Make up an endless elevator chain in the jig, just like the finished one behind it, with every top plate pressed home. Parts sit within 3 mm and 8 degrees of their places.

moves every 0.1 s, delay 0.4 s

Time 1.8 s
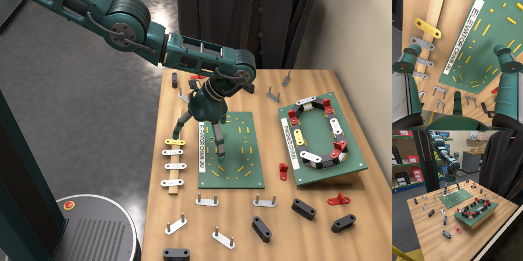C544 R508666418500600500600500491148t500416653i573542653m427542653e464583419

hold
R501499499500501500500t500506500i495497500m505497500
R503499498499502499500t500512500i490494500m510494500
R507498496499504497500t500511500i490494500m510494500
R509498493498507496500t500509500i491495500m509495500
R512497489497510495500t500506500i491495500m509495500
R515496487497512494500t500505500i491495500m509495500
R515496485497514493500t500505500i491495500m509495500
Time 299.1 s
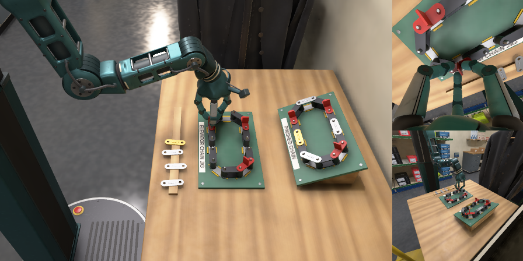C544 R513669442500600496413498450017t500484652i515509653m486508652e433620424

R500488500
R499489500
R500491500
R500495500
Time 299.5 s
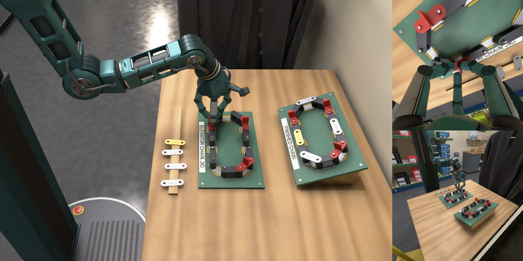C544 R513667442500600496413498450016t500484652i514508653m486508652e433620424

hold
hold
Rm498501500
hold
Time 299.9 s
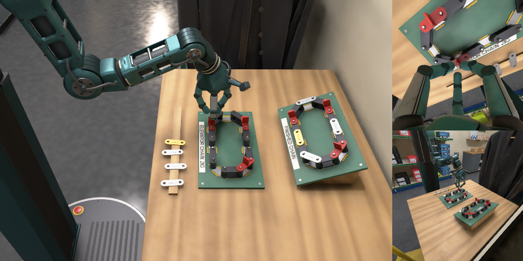C544 R513663442500600496413498450016t500484652i514508653m486508652e434620424

Rm496502501
hold
Rm496502501
Rm496502501
Rm496502501
Rm496502501
Rm496502501
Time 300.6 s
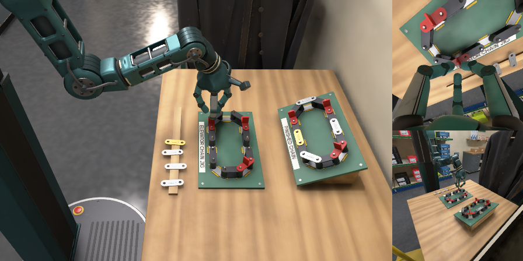C544 R513663442500600496413498450019t500484652i514508653m482510653e434620424

Rm496502501
Rm496502501
Rm496502501
Rm493504502
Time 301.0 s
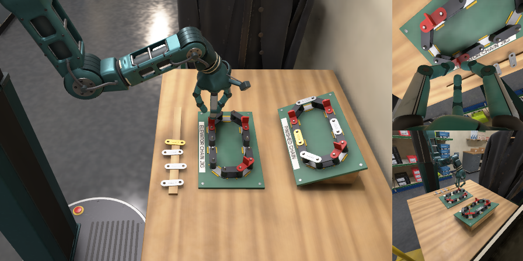C544 R513663442500600496413498450022t500484652i514508653m478513654e434620424

R498500498m493504501
R495500496500498500500m493504501
R490500493500496500500m493504501
R486500490501494501500m493504500
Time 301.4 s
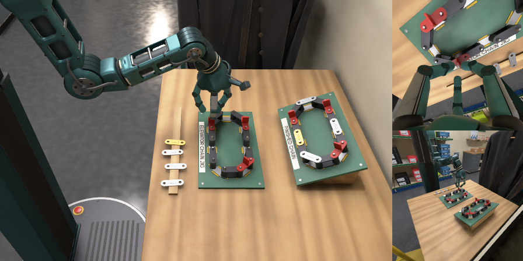C544 R513663442500600496413498450026t500484652i514508653m473515655e434620424

R484500489501492501500m494503500
R483502487501489501500m495503500
R482503485501487502500m494503500
R482504483501486502500m494503499
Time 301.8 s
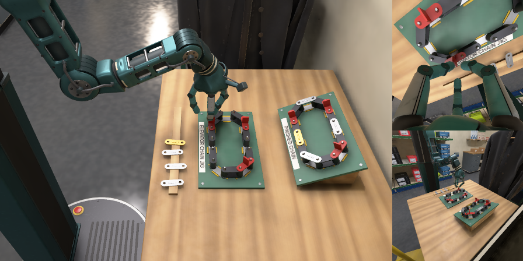C544 R510663440500600496415498447032t500484652i514508653m465520657e432620423

R483506481501485502500m495503499
R485507481501485502500m495503499
R486508480501486503500m494503499
R487509479501487503500m494503499
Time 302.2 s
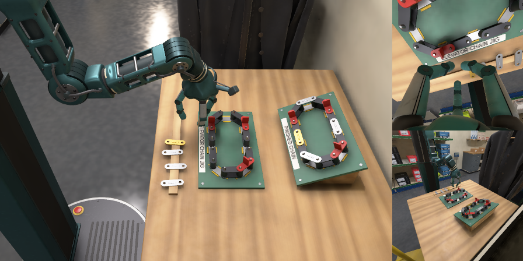C544 R503664435499600497424498435037t500484652i514508653m459524657e426621421

R489510480501488502500m494503499
R490511482501490501500m494503499
R492510485501493501500m494503499
R494508489500496501500m495503499
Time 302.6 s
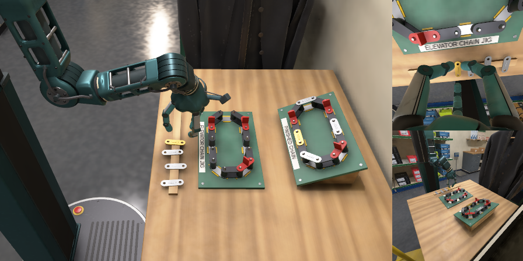C544 R495667426496600499442497419042t500484652i514508653m452528655e423622419

R496507494500498501500m495503498
R497507498m496502498
R499506500500499500500
R500504500
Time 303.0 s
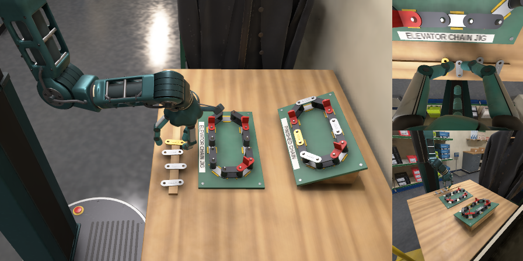C544 R491671419495600500453498412047t500484652i514508653m445532654e422622418

R500502500
hold
hold
hold
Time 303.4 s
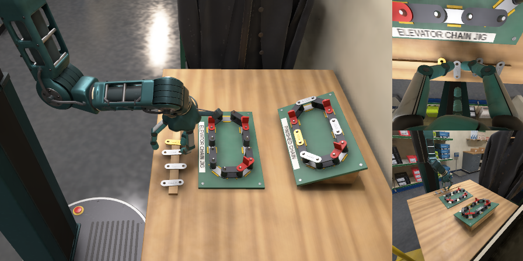C544 R490674418495600500455498411051t500484652i514508653m441534652e421622418

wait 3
R500501501500500498500
R500503501500500496500
R500505502500501496500
R501506501500501497500
R500508501
R500508500
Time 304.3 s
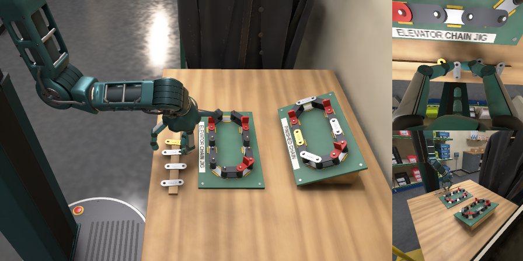C544 R490674418496600500455498411051t500484652i514508653m441534652e420622418

R500507500
R500505500
R500504500
R499503500
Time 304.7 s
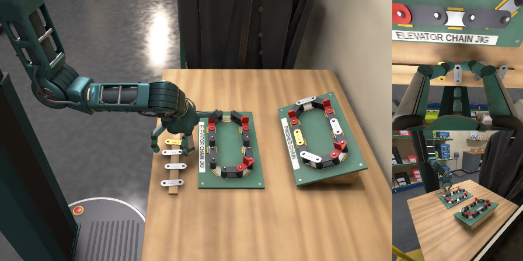C544 R490677419500600500454500411051t500484652i514508653m441534652e418622419

hold
hold
hold
hold
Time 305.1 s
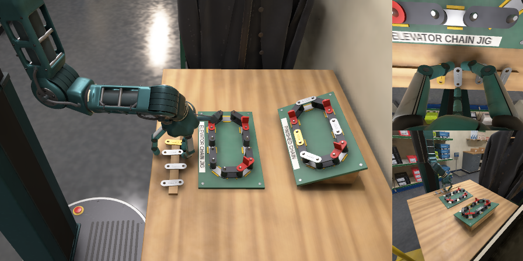C544 R490679419500600500454500411051t500484652i514508653m441534652e418622419

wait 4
R500499499
hold
hold
hold
Rm504497501
hold
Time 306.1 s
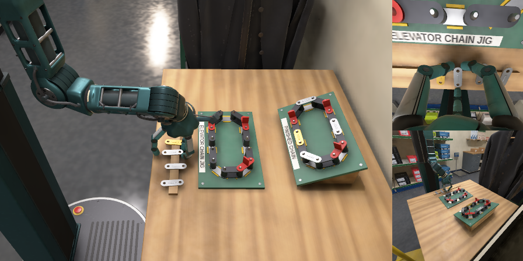C544 R490680418500600500454500411051t500484652i514508653m441534652e418622419

Rm504497501
Rm503498500
hold
Rm502499500
Rm502499500
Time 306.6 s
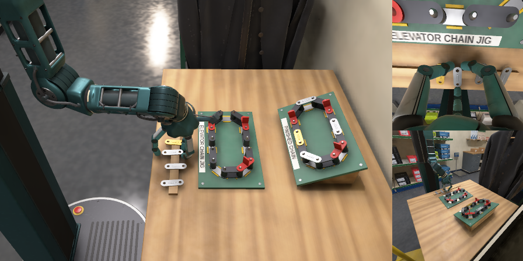C544 R490680418500600500454500411048t500484652i514508653m444532653e418622419

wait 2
Rm501499500
Rm502499500
hold
Rm502499500
Rm503498500
Rm504498500
Rm504498500
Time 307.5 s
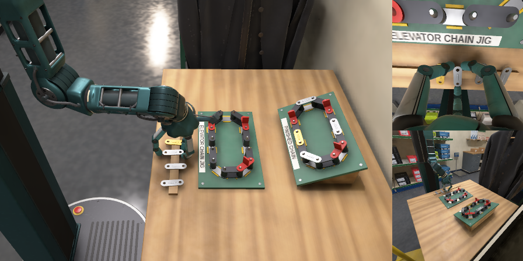C544 R490680418500600500454500411045t500484652i514508653m448530653e418622419

Rm504498500
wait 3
Rt500503500i498499500
hold
hold
Rt500503500
Rt500504499i497498499
hold
hold
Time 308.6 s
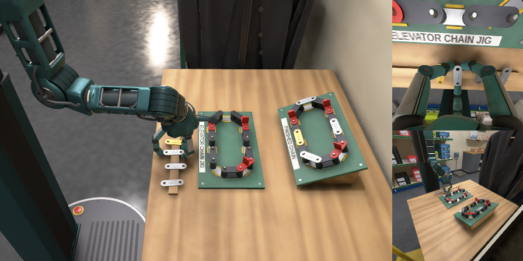C544 R490680418500600500454500411044t500484653i514508653m450529653e418622419

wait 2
R500500500
R500499500
R500496499
R501494499
R501493500
R501492501
R500492500
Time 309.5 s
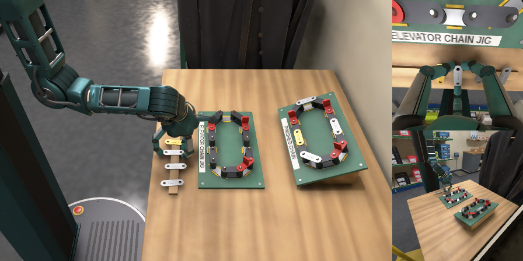C544 R490679418500600500454500411043t500485653i514508654m449529653e418622419

R500493500
R500496500
hold
hold
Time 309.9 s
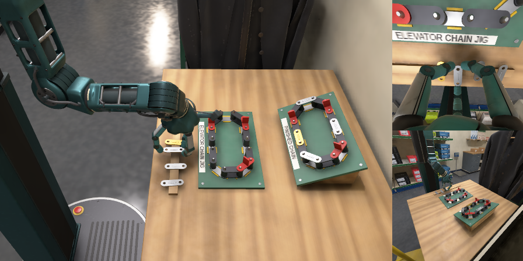C544 R490676418500600500454500411043t500485653i514508654m449529653e418622419

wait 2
R500497500
R500493500
R500487500
R500482500
R502477502
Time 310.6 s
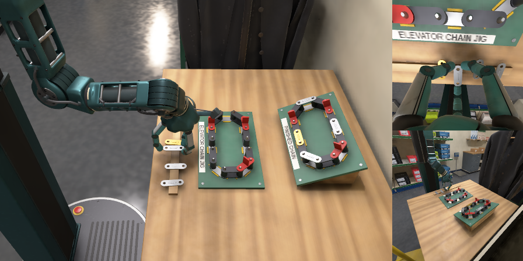C544 R490675418500600500454500411043t500485653i514508654m449529653e418622419

R506475506
R514482512
R521492518500500500500
R524497522
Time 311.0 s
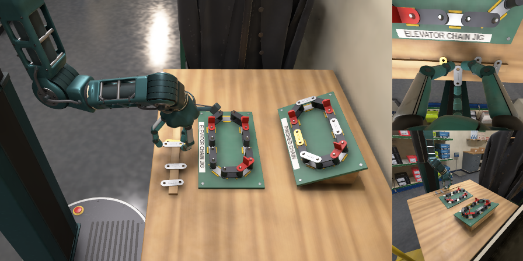C544 R490670418500600500454500411043t500485653i514508654m449529653e419622418

R524499523501501499500
R524499523
R524500522
R524499523500501499500
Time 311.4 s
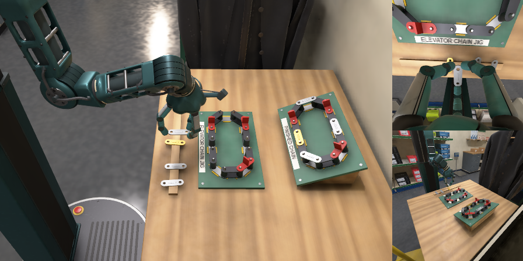C544 R496662423500600500454500411043t500485653i514508654m449529653e425622418

R524499523
R524500522501501499500
R524500522501501499500
R524500522
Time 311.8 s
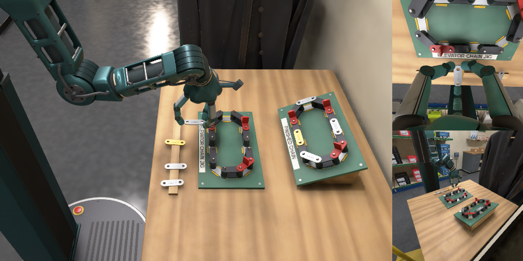C544 R506662432501600500453500412043t500485653i514508654m449529653e434620419

R524500521500501498500
R522502520
R518503518
R514505513
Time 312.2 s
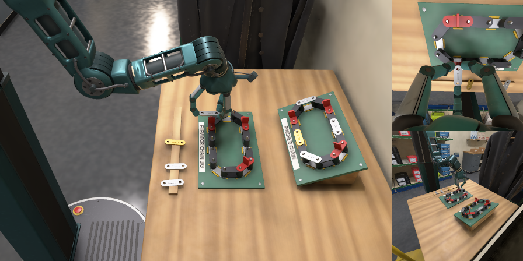C544 R517662442501600500452501413043t500485653i514508654m449529653e443617422

R509507508
R504508504
R501508502
R501507500
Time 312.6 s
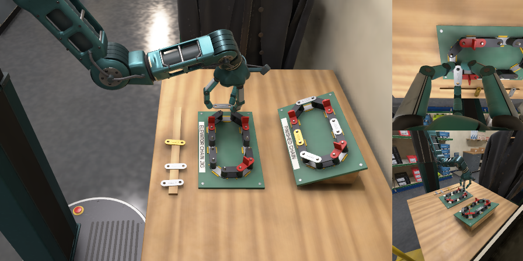C544 R526663450503600500451501413043t500485653i514508654m449529653e451613426

R501507500
R501505500
R500504500
hold
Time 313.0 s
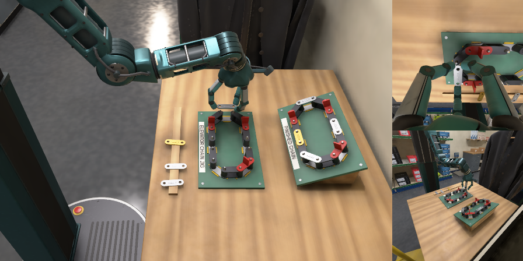C544 R529666453503600500451502413043t500485653i514508654m449529653e454611427

hold
hold
hold
hold
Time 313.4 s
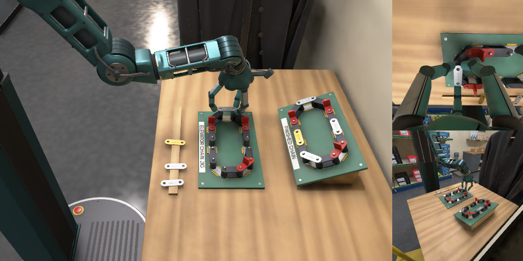C544 R530669453503600500451502413043t500485653i514508654m449529653e454611427

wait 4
R501500501
hold
R501500502
R501501502
R501502502500501500500
hold
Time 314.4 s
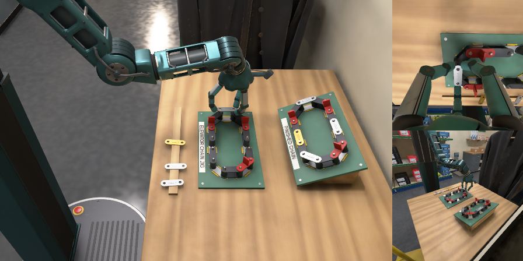C544 R530669453503600500451502413043t500485653i514508654m449529653e454611427

hold
R500500500
hold
hold
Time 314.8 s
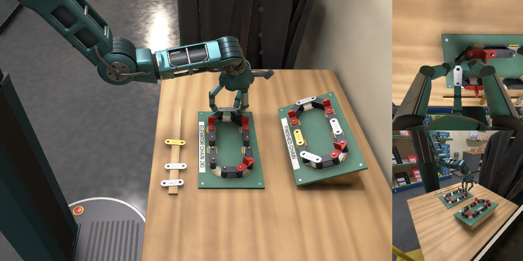C544 R530669454503600500450502413043t500485653i514508654m449529653e454611427

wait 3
R499501500
R499502500499499500500
R499502500
R500502500
R500502500
hold
R500501500
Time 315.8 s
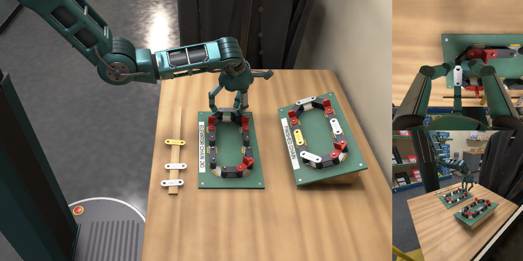C544 R530670454503600500450501413043t500485653i514508654m449529653e454611427

hold
R500500500t500501499m501500500
hold
Rt500501498m502499500
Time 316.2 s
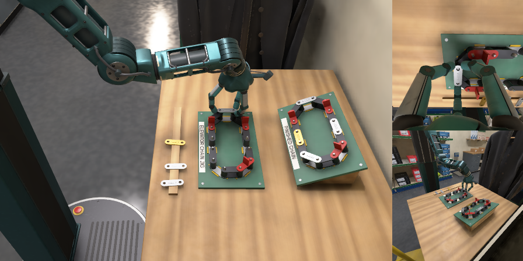C544 R530671454503600499451501413043t500485653i514508654m449529653e454611427

Rt500502498m503498500
Rt500503498
Rt500504499m504498500
Rt500498499i502501500m497502500
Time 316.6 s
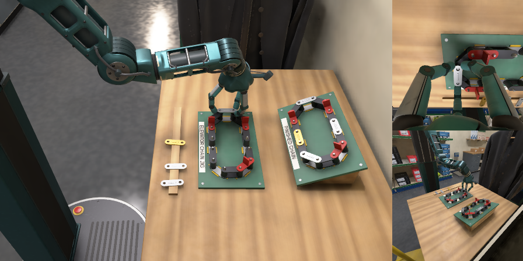C544 R530671454503600499451501413044t500485653i514508653m449530653e454611427

Rt500498499m496503500
hold
Rt500497500i502501500m496502499
Rt500497501i501500500m497502500
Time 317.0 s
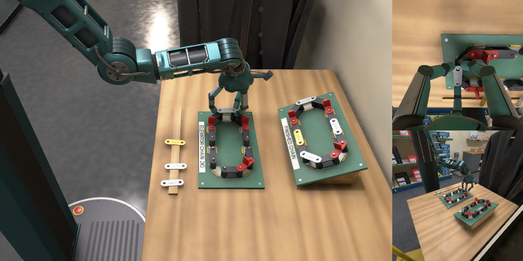C544 R530671454503600499451501413043t500485652i514508653m449529652e454611427

Rt500498501
hold
hold
hold
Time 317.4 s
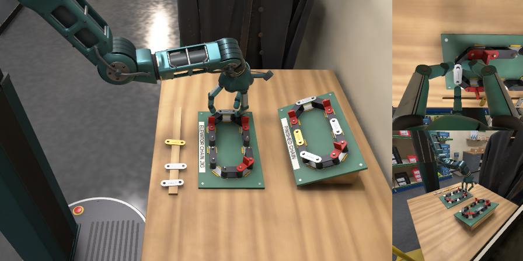C544 R530671454503600499451501413050t500483651i516509653m445532652e454611427

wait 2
R500497500i501500499m499500500
R500494499
R498488497
R496483492
R490484484
R483489475
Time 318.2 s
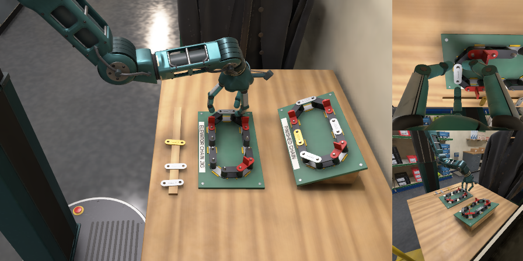C544 R530670454503600500451501413053t500481652i516509653m442533652e454611427

R479494469
R478497465500500501500
R476499464
R475501465
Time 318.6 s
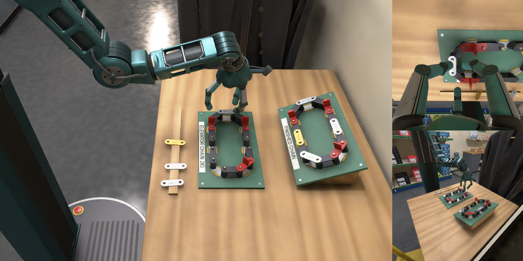C544 R527664449503600500451501413054t500481652i517510652m442533653e452612426

R474503465500500502500
R474506465
R474508466500499501500
R474509467500499501500
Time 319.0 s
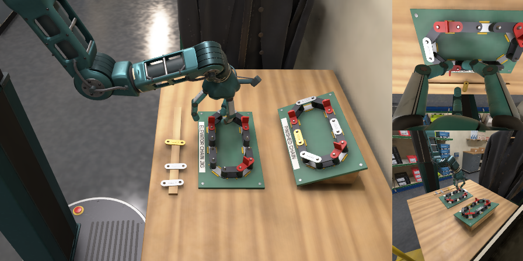C544 R516663434503600500451501413054t500481652i517510652m442533653e442617420

R474509469
R476510471
R480511476499500501500
R484511481
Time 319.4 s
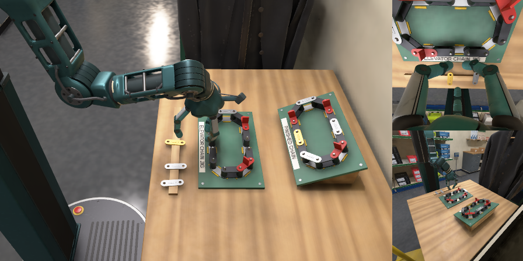C544 R505665420502600501452502413054t500481652i517510652m442533653e433620417

R489510487
R493510492500500501500
R497510496
R499509499
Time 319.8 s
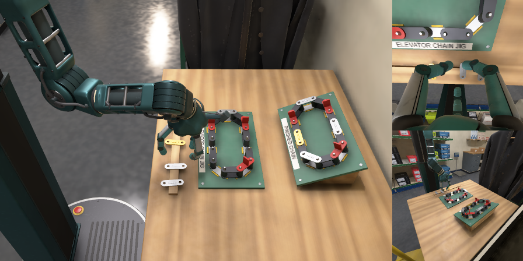C544 R495669408501600501452501413054t500481652i517510652m442533653e425621415

R500507501
R500505501
hold
R500501500
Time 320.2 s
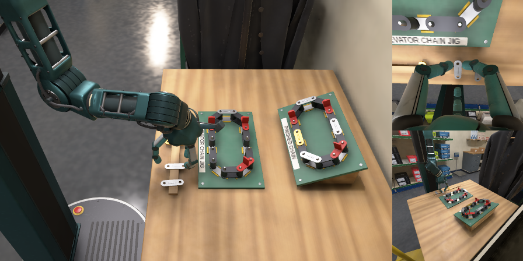C544 R492674405500600501452501412054t500481652i517510652m442533653e423622415

hold
hold
hold
hold
hold
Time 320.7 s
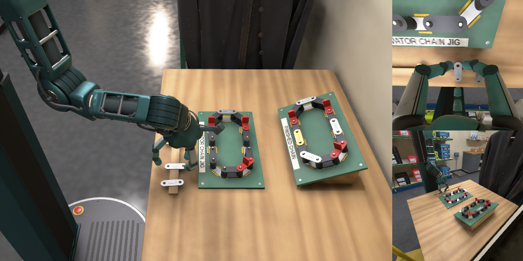C544 R492676406500600501452501413054t500481652i517510652m442533653e423622416

R500501500
R500503500499500500500
R500505500
R500506500
R500506500
R500506500
R500505500
R500504500
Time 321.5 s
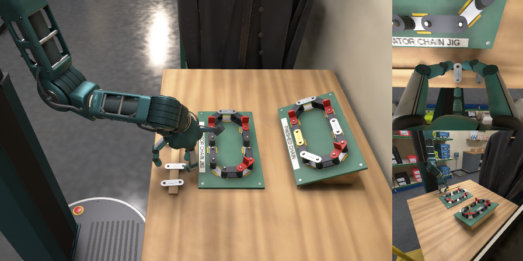C544 R492677406500600500452500413054t500481652i517510652m442533653e423622416

hold
hold
hold
hold
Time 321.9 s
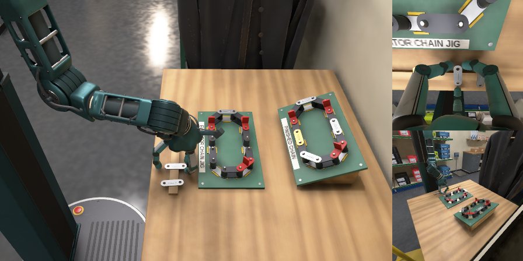C544 R492679406500600500452500413054t500481652i517510652m442533653e423622416

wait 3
Rt500502500i498499500m504497500
hold
Rt500502500m504497500
Rt500502500i498499500m504498500
Rt500502500m504498500
Rt500502500i498499500
Rt500502500i498499500m502499500
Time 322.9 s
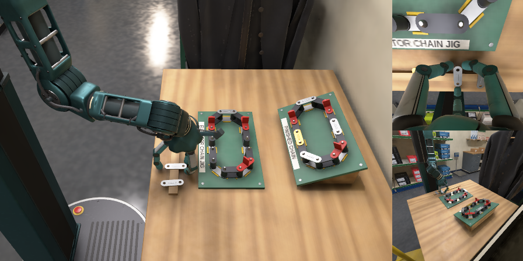C544 R492680405500600500452500413050t500482652i516509652m445532652e423622416

Rt500503500m503498500
Ri498499500m504497500
Rt500503500
Rt500503500
Ri497498499
